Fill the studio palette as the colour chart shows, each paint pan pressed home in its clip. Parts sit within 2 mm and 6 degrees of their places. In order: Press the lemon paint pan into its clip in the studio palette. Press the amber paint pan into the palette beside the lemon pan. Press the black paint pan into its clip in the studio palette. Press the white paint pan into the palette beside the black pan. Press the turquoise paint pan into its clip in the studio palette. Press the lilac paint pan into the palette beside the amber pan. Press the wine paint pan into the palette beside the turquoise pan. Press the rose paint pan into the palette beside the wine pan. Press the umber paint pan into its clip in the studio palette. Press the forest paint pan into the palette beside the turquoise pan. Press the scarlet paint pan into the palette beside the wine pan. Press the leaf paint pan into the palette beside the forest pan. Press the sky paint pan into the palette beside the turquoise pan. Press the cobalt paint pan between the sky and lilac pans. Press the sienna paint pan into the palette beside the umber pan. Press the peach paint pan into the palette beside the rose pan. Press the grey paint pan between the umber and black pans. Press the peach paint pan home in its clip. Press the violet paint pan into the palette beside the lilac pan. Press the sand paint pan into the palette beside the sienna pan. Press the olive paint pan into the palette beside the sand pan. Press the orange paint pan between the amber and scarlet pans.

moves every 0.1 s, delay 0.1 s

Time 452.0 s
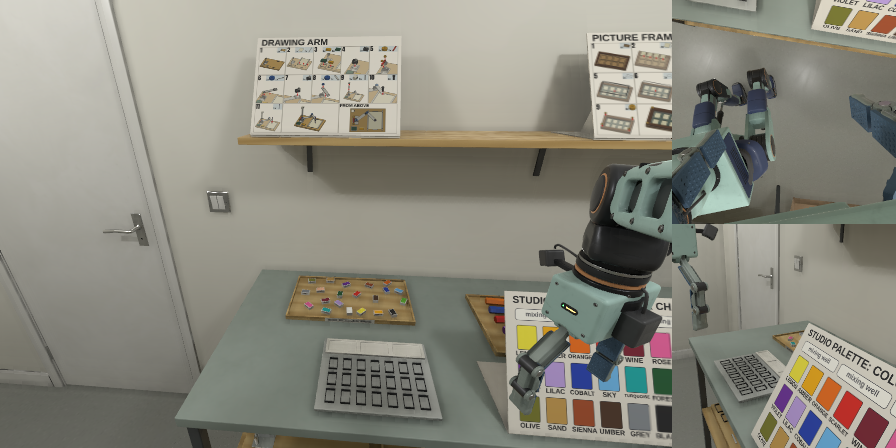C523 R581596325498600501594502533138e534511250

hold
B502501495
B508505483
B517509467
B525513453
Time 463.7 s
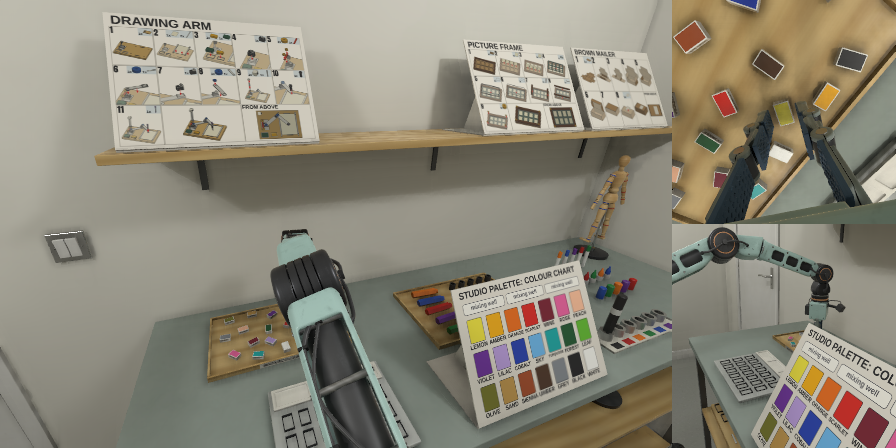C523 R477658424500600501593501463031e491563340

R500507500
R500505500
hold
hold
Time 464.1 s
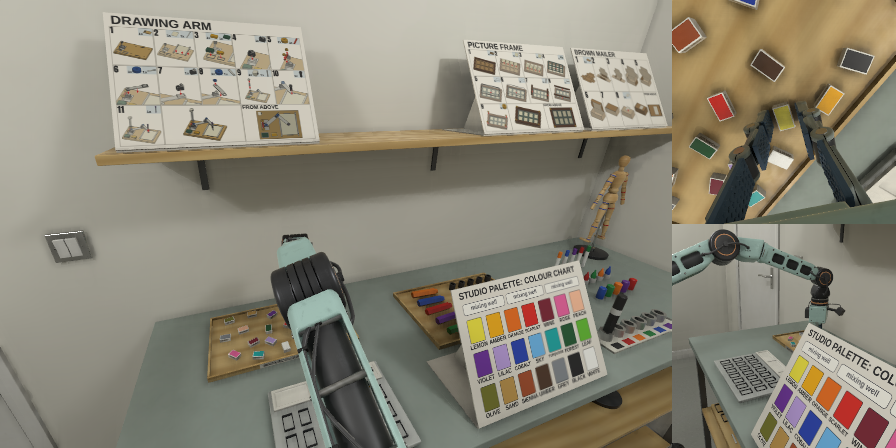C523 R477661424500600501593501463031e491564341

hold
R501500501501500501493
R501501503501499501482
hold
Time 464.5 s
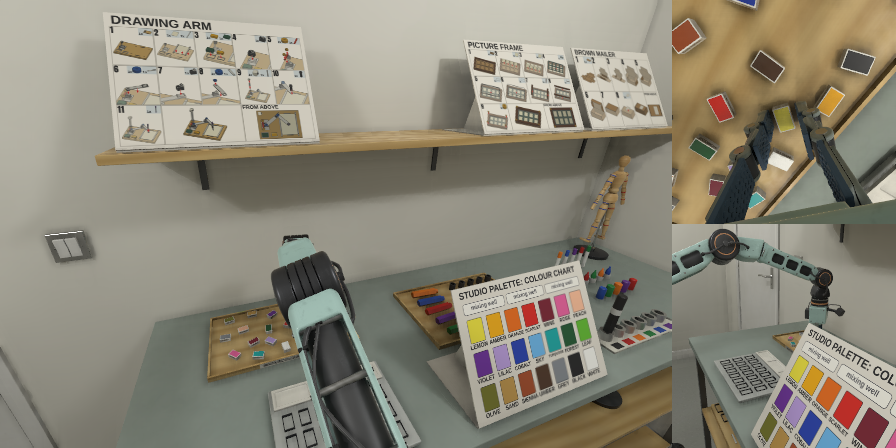C523 R478661424499600502593502464027e491564341

hold
hold
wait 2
R501496500500500500490
R501491499
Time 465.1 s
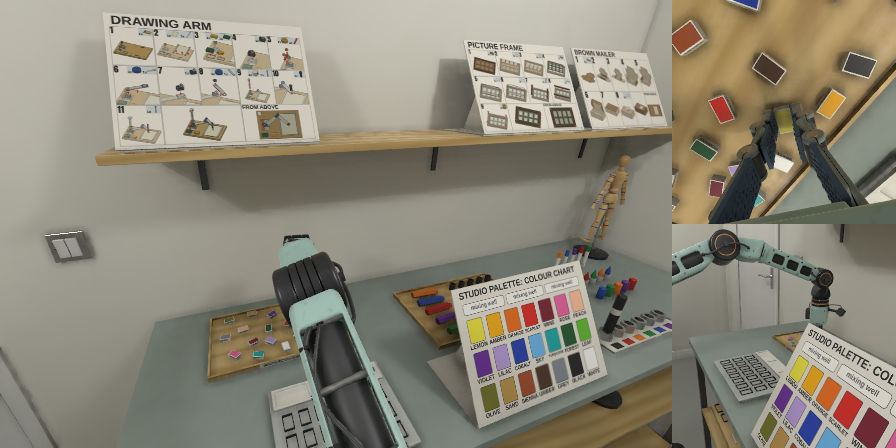C523 R478662425499600502593502464018e492564341

R501483495500499500500
R501476490500497500500
R500475477500492500500
R499478464499487500500
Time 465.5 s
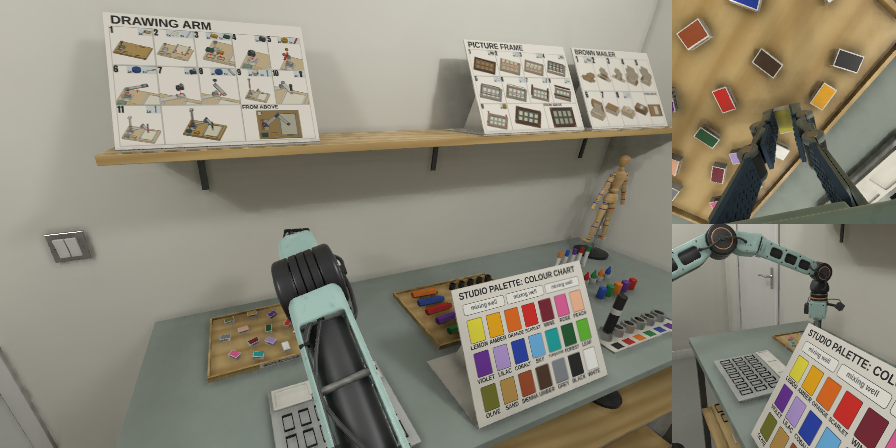C523 R478655422498600503594503466018e492558338

R498483456499485499500
R499489454499485499500
R499494453499486500500
R500496453499486500500
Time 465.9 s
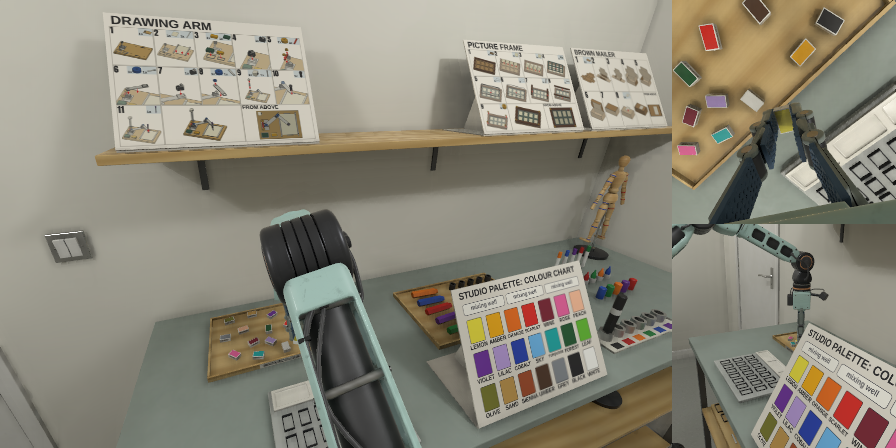C523 R478647405498600503599502487018e493540325

R500498453499485500500
R500501454499485500500
R500503454499485500500
R499504455500485499500
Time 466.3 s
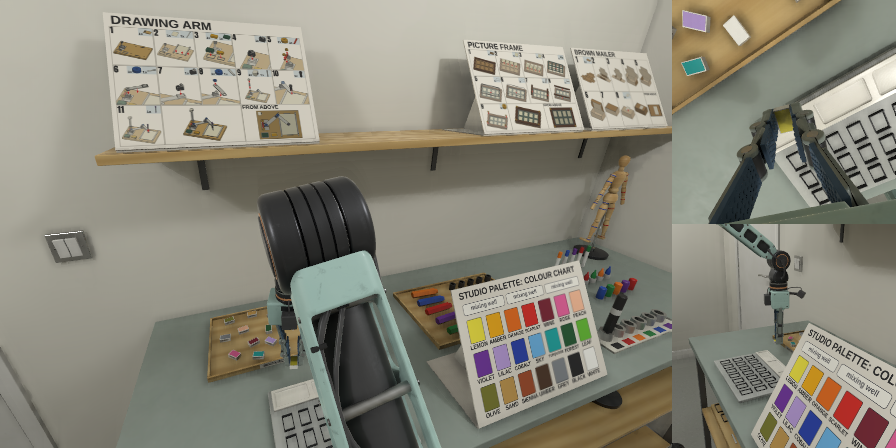C523 R477647385497600502600503509018e497527311

R498509454500485499500
R497513457499487500500
R498518469499492500500
R499521483
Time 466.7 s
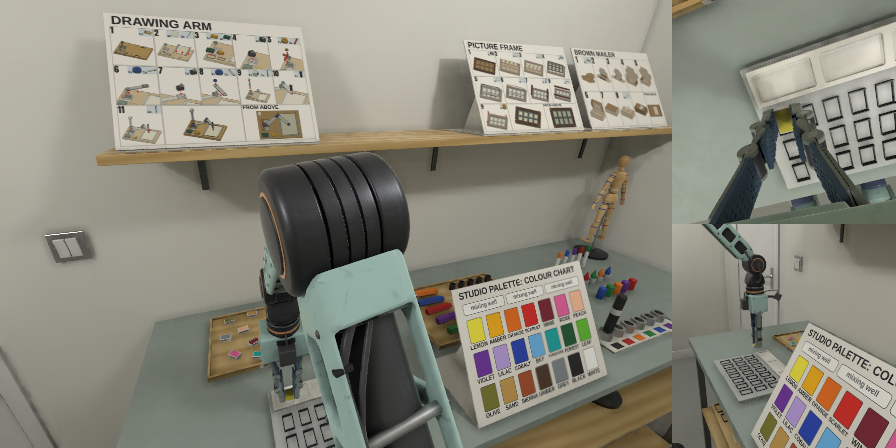C523 R476650365497600502595502531018e500521301

R500518493
R500511498
R500505500
R500502500
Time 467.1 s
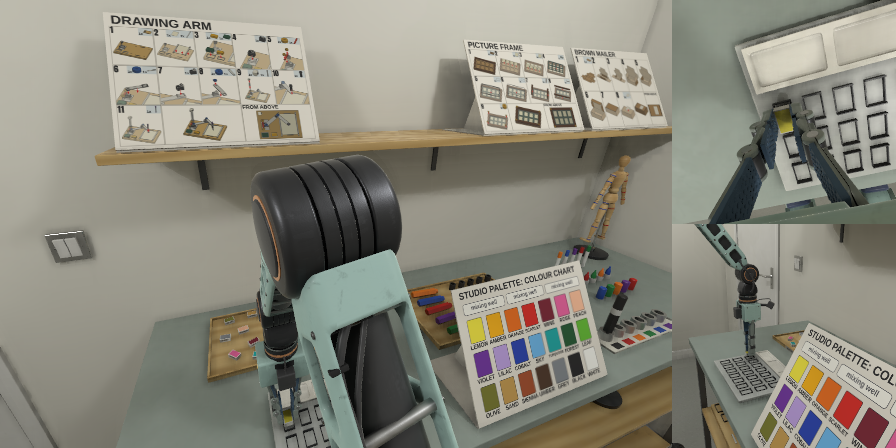C523 R476658361497600502594502533018e499522302

hold
hold
R501500500
R501501500499499500500
R501502501
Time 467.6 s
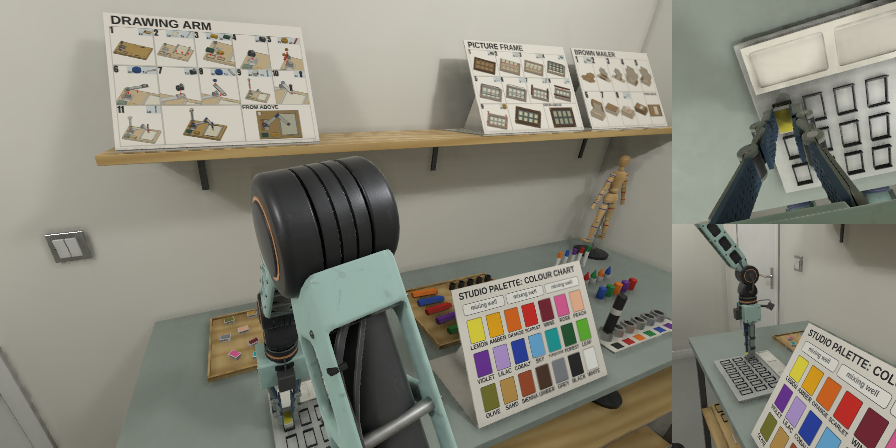C523 R476658361497600502594502533018e498522303

R501502500
R500502500
R500502500
R500503500
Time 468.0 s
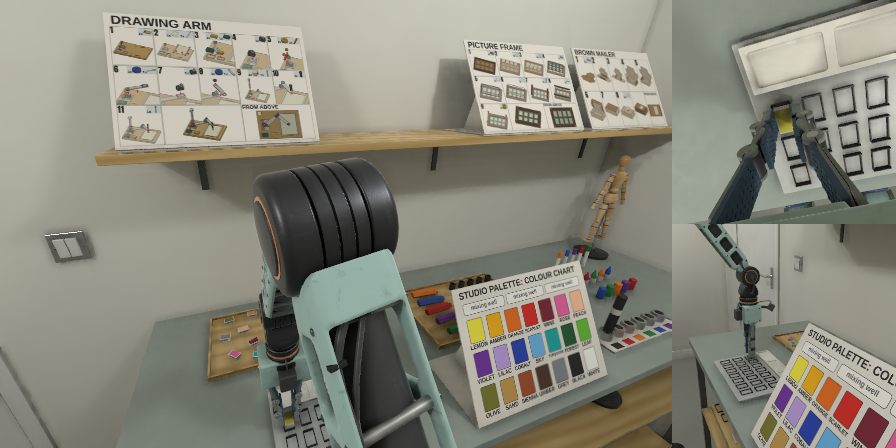C523 R476659361497600501594502534018e498522304

hold
R500502500
R500503500
hold
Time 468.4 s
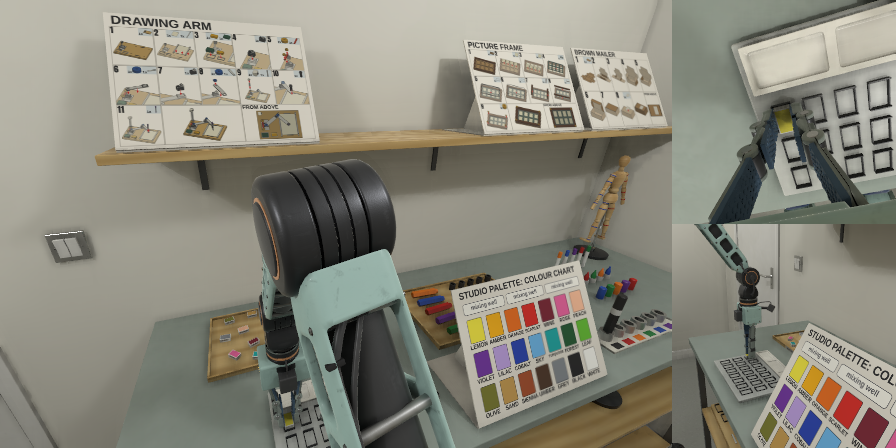C523 R476660361497600501594502534018e498523304

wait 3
R500502500
R500503500
hold
R500504500
R500505500500500500500
R500506500
R501507500
hold
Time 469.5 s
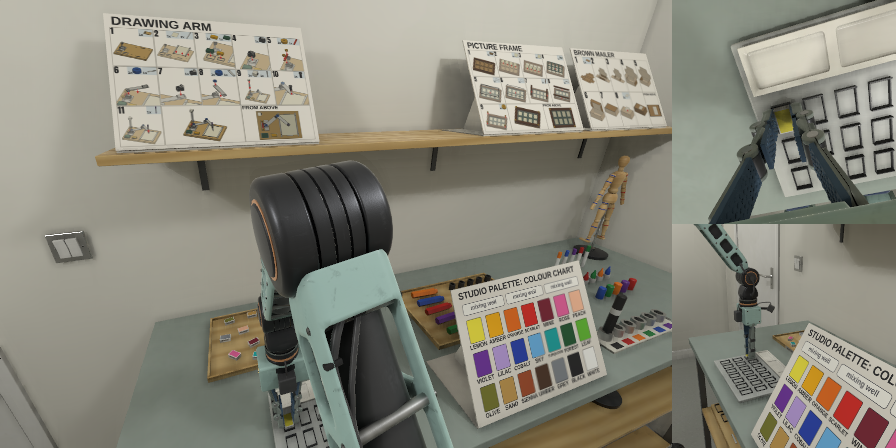C523 R476660361497600501594502534018e497523305

hold
R500505500
R500503500
R500501500
R500499500
R500498500
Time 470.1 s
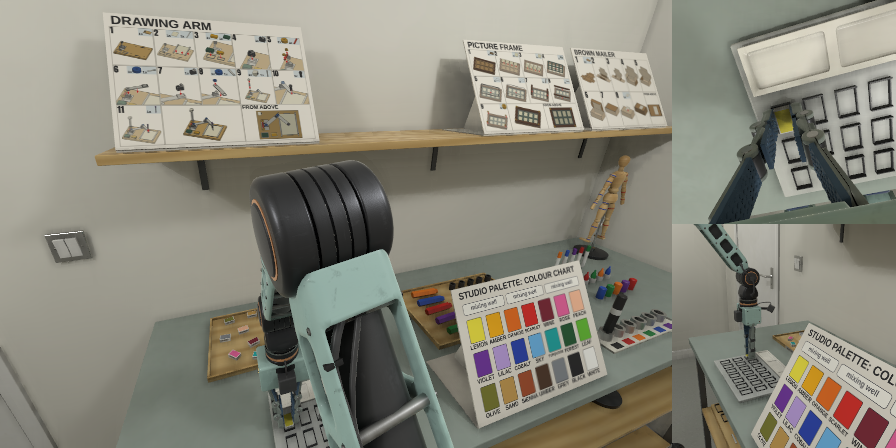C523 R476660361498600501594502534018e498523304

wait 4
R499500500
R499501500
R499502500
R499503500
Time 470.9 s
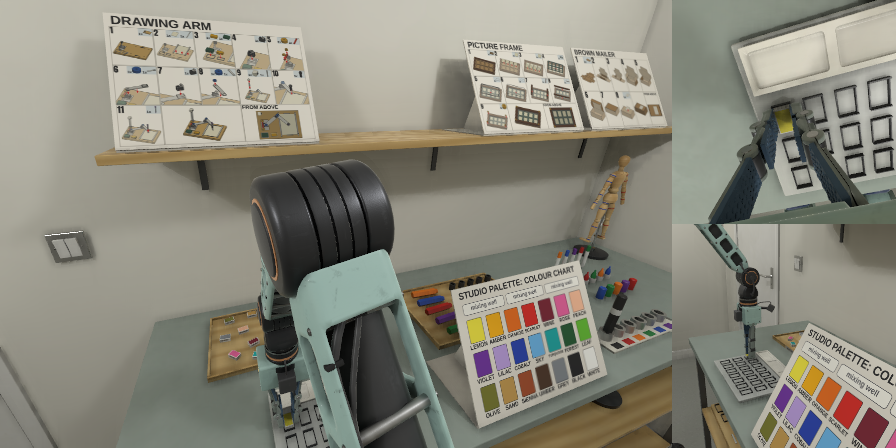C523 R476660361498600501594502533018e498523304

R499504500
R499504500
R499505500
R500506500
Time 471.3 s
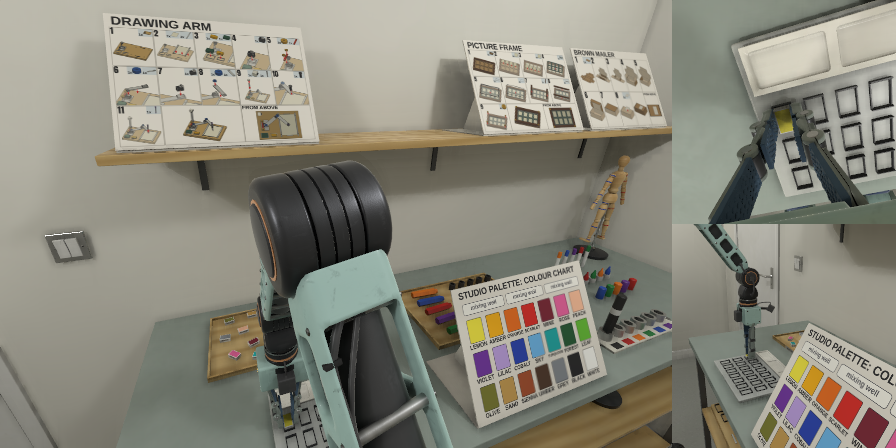C523 R476660361498600501594502533018e497523305

R500507500
R500508500
R500509500
hold
hold
R500510500
hold
R500511500
R500512500
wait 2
R500510500
R500507499
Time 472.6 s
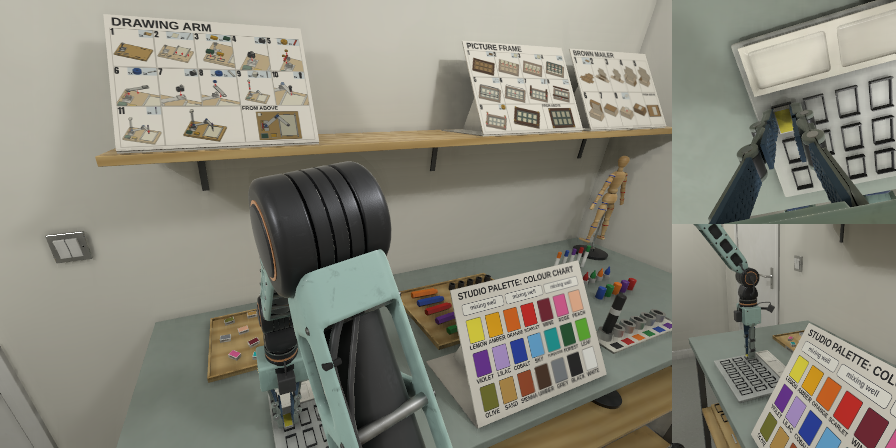C523 R476660361498600501594502533018e497523305

R500505499
R500502499
hold
hold
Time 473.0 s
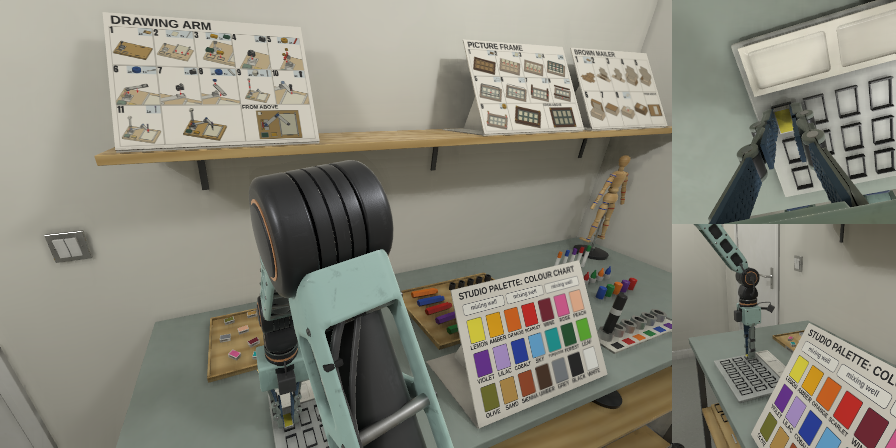C523 R476660361498600501594502533018e498523304

R501502499
hold
hold
R501502500
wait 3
R501501500
R501500500
R501499500
R501498500
hold
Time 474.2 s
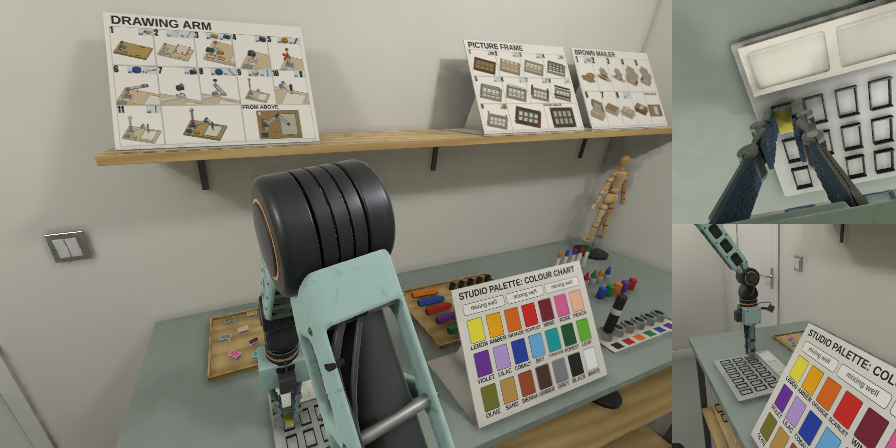C523 R476660361497600501594502534018e498523304

hold
hold
hold
R499501499
R499502499
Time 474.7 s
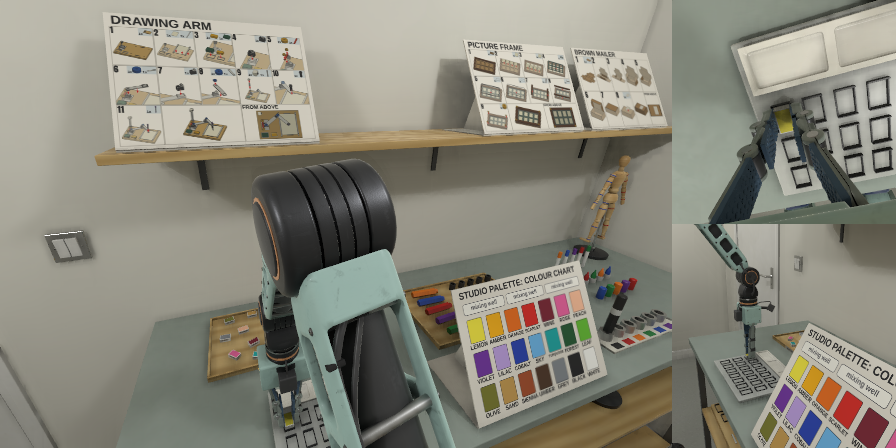C523 R476660361497600501594502534018e498523304

R499502500
R500502500
R500502500
R500502500
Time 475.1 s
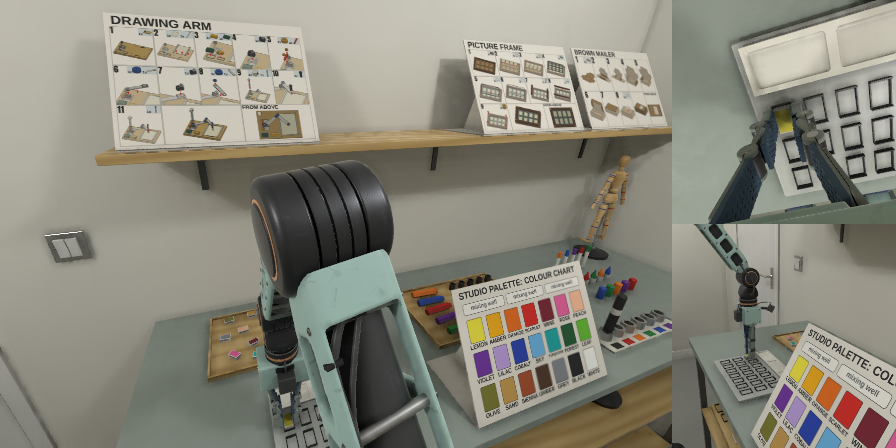C523 R476660361497600501594502533018e498523304

R500503500
R500504500
R500505500
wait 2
R500504500499500501500
R501503500499500502500
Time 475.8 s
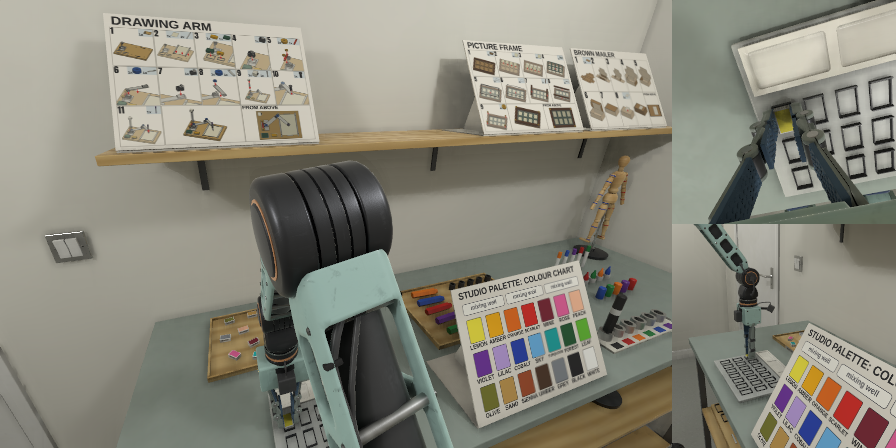C523 R476660361497600501594502533018e497523305

R501502500499500503500
R501502500499500503500
R501502501
R502502501
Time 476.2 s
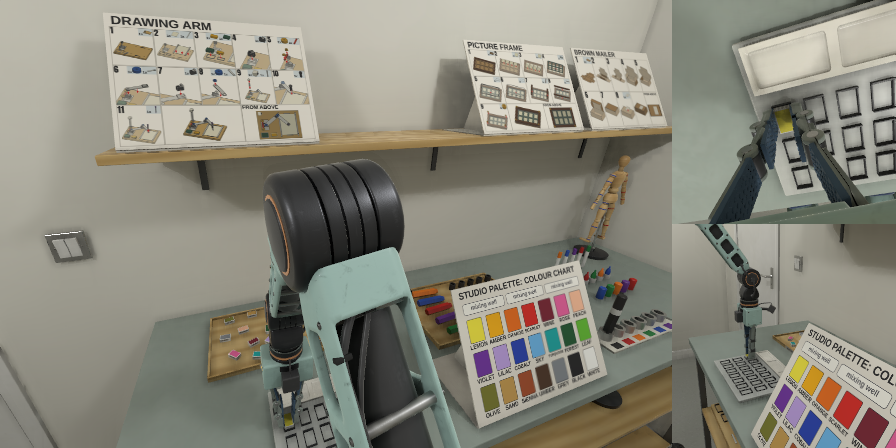C523 R476660361493600499594507533018e500523305

hold
R503503501
hold
R503503501501500499500
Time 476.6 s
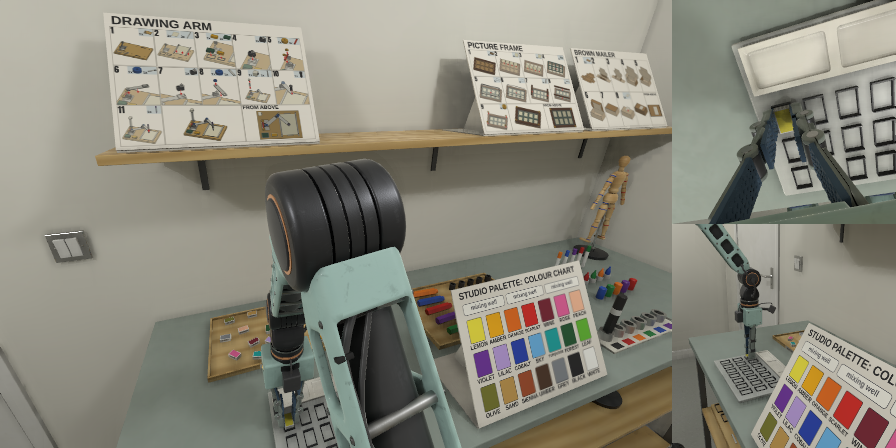C523 R477660361493600499594507533018e500523306

R502504500501500497500
R501504500501500496500
R501505500501500497500
R501505500
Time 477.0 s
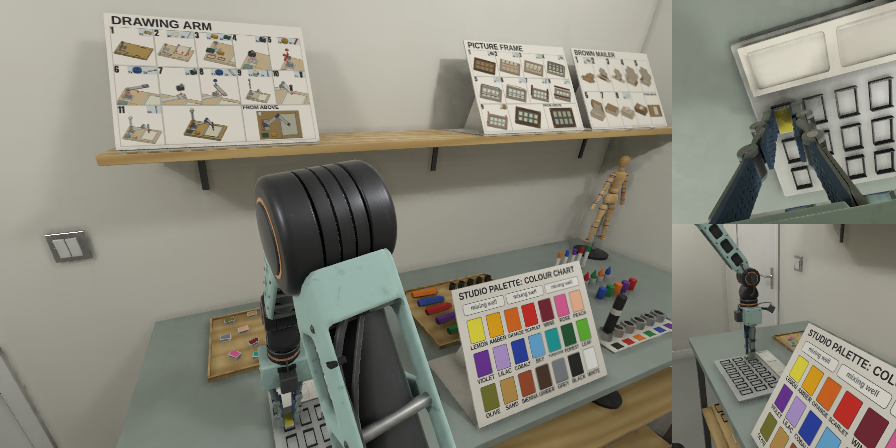C523 R476660361497600501594503534018e499523305

R501505500
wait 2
R500503500
R499500500
R499498500
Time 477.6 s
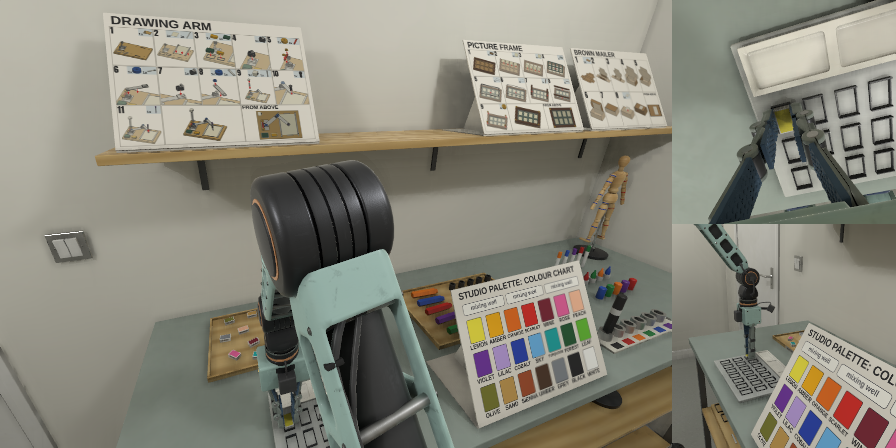C523 R476660361498600501594502533018e498523305

R500495500
R500491500
R500490500
R499492501
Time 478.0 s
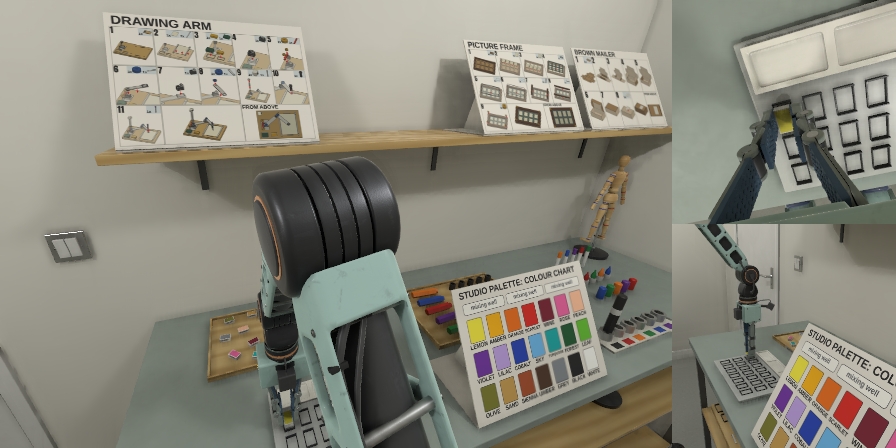C523 R476658361497600501594502533018e499522303

R499494501
R500499500
R501504500
R501507500
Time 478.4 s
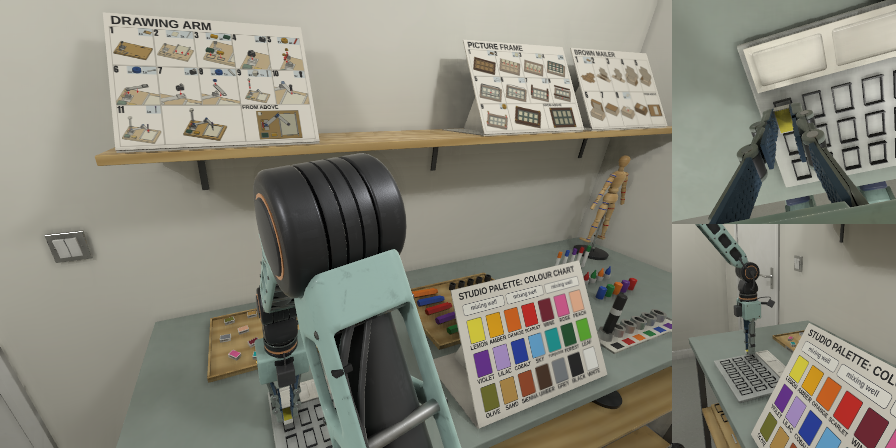C523 R476656361497600501594502533018e499521302

R501507500
R500506500
R500505500
R500503500
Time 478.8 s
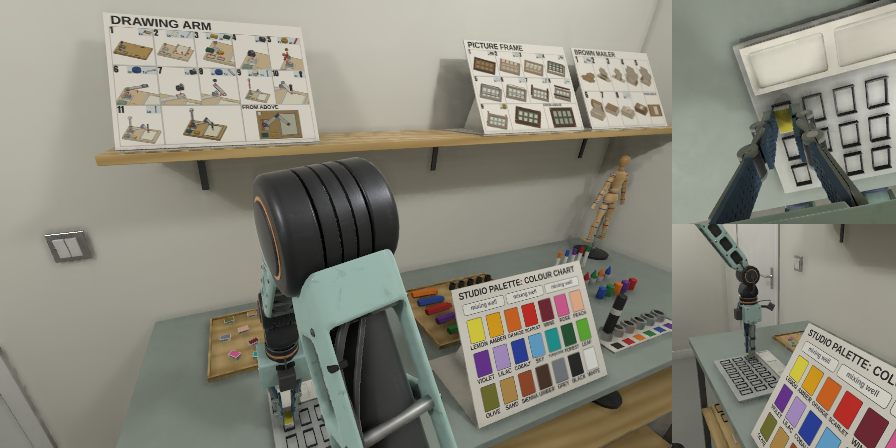C523 R476659361497600501594502533018e498522303

R500502500
R499502500
R499503500
R500503500
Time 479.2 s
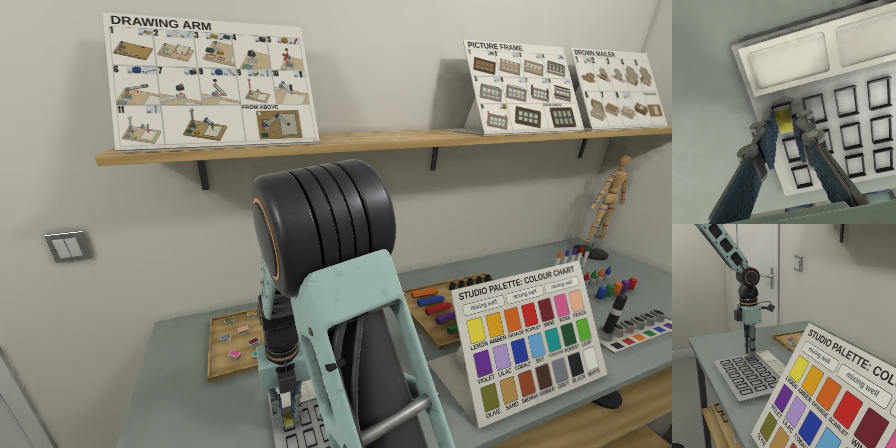C523 R476660361497600501594502533018e498523304

hold
R500503501
R500504501
R500505501
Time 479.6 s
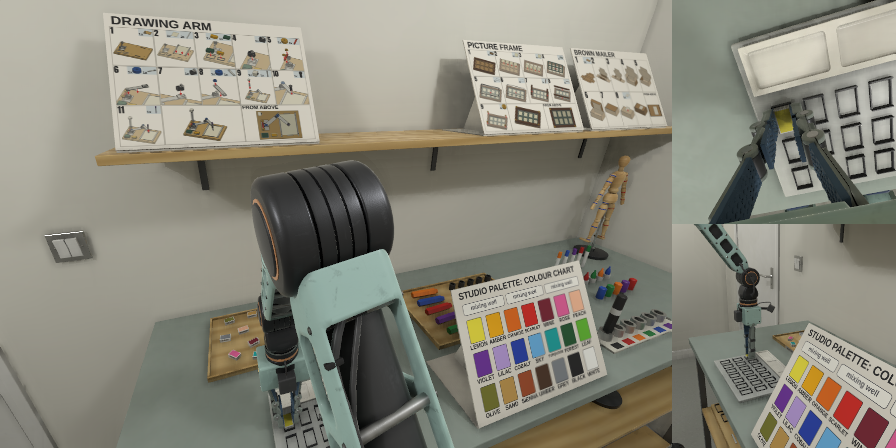C523 R476660361497600501594502533018e498523305

R500506501
R500507500
R500508500
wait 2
R500506500
R500503500
R500500500
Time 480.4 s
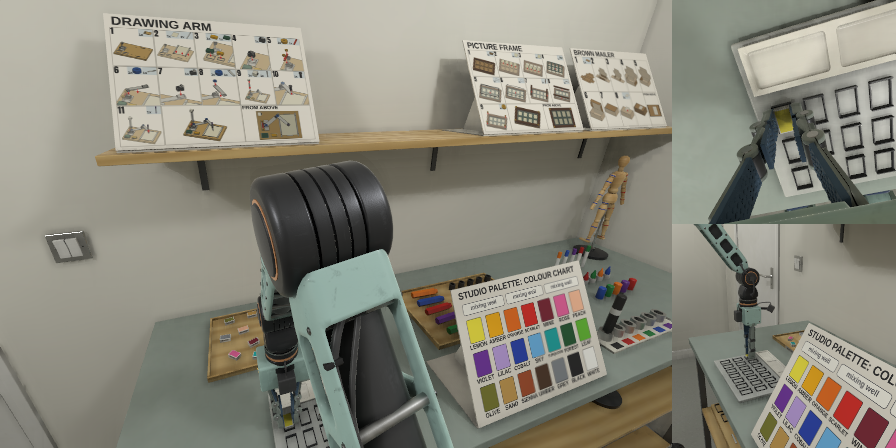C523 R476660361498600501594502533018e498523305

R500499500
R500498500
hold
hold
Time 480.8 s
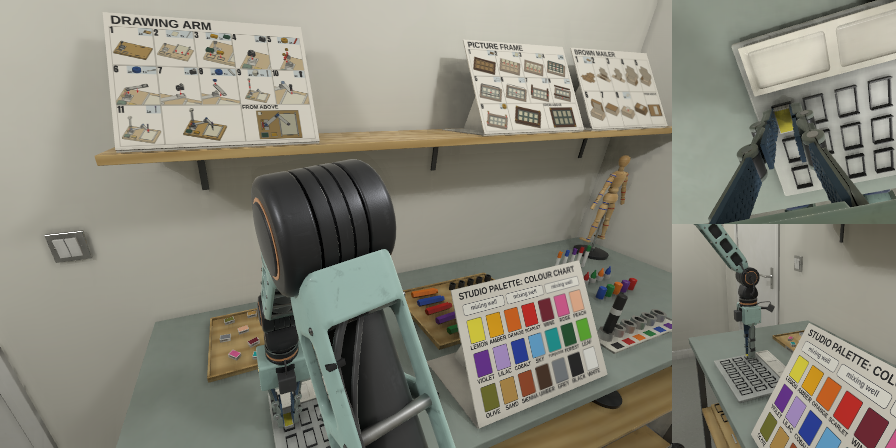C523 R476660361497600501594502533018e498523304

hold
hold
R500501501
hold
R500501502
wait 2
R500501501500500502500
R501500501499500504500
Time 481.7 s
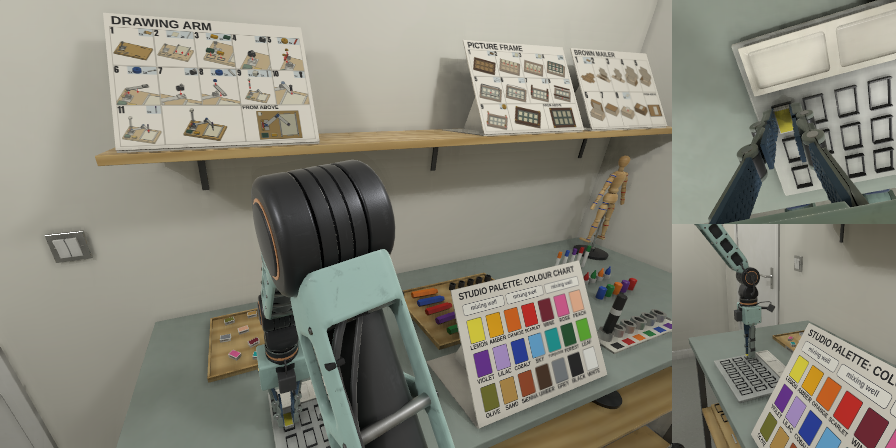C523 R476660361497600500594502533018e498523305

R501501501499500504500
R501502501499500504500
R500503501
R500503501
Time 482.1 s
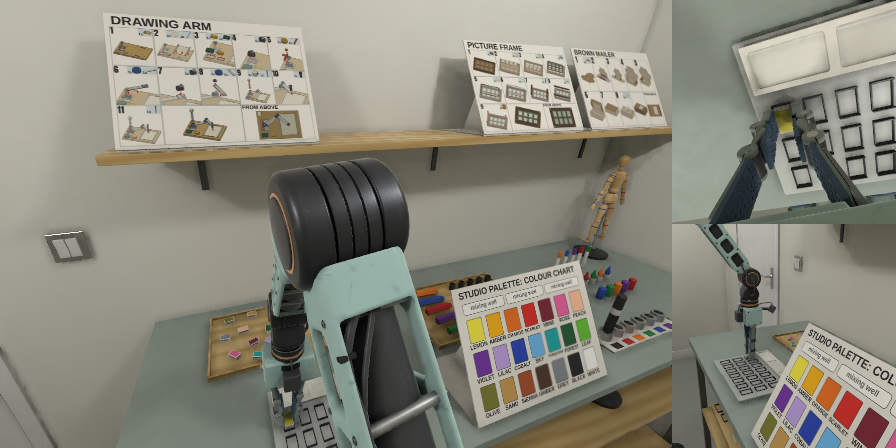C523 R476660361492600499594508533018e501523306

R500503501500500500500
R501503501
hold
R502504501
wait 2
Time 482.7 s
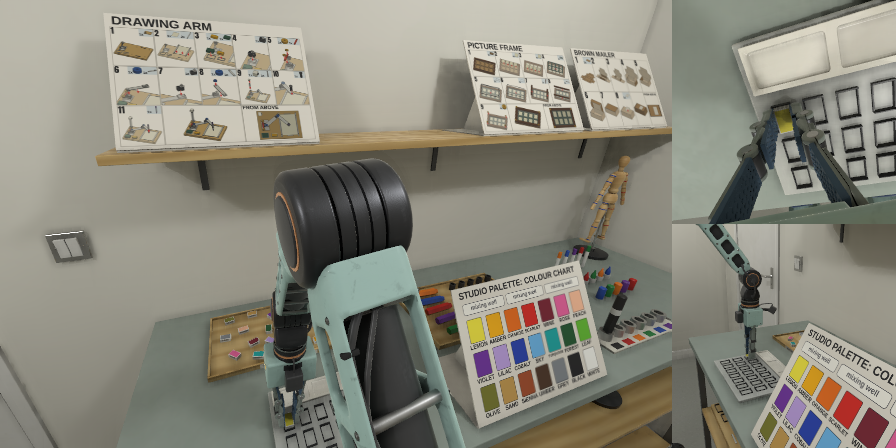C523 R477660361491600498594509533018e502523307

R501502501501500498500
R500501500501500496500
R499500500502500495500
R499501500502500496500
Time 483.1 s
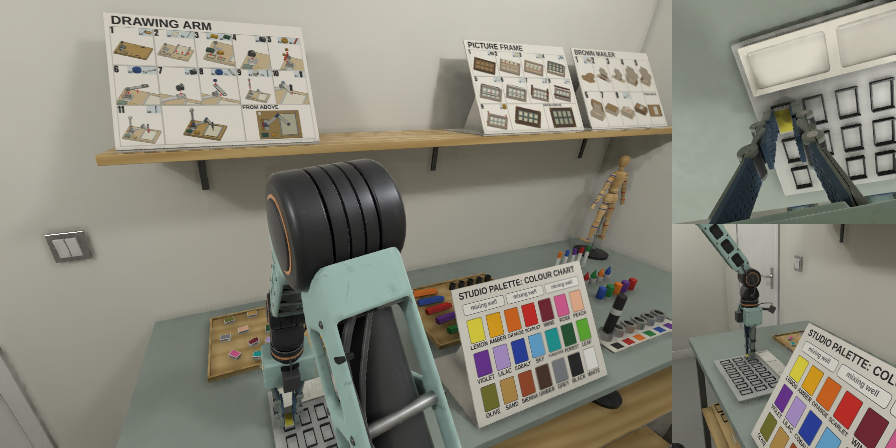C523 R476660361494600499594506533018e500523306

hold
R500501501500500499514
R500500501500500500506
R500501501500500500500
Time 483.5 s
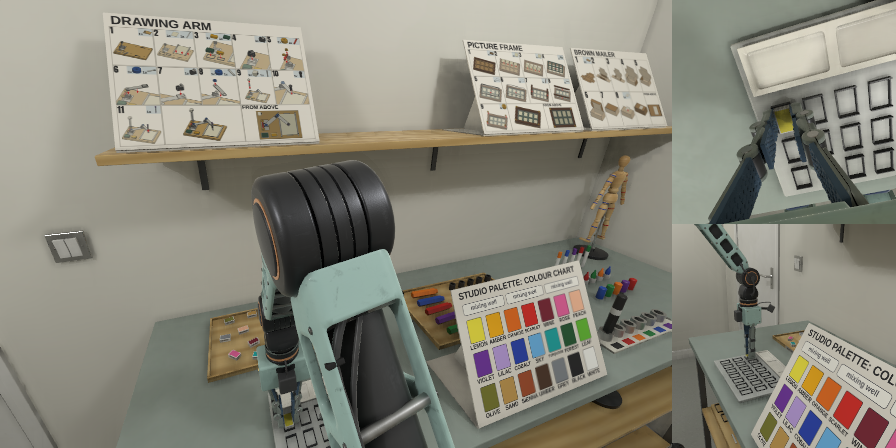C523 R476660361498600500594502533021e498523305

hold
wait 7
R499500500
R499500499
hold
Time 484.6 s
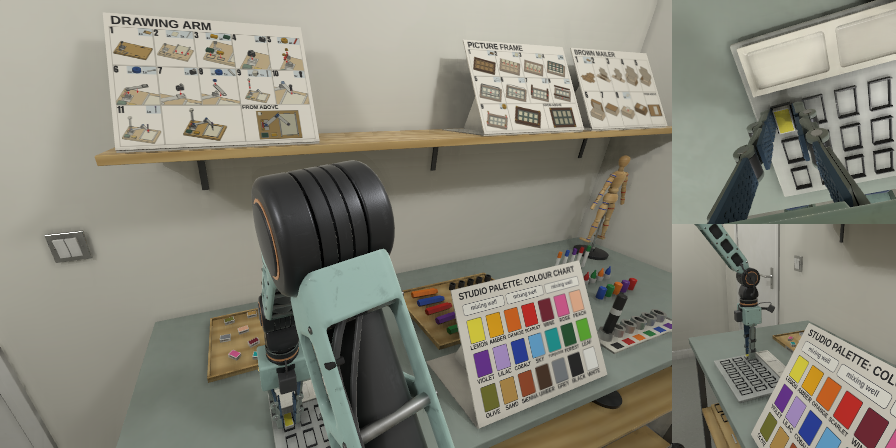C523 R476660361498600500594502533024e498523305

R500500499
hold
hold
R501500499
R501500498
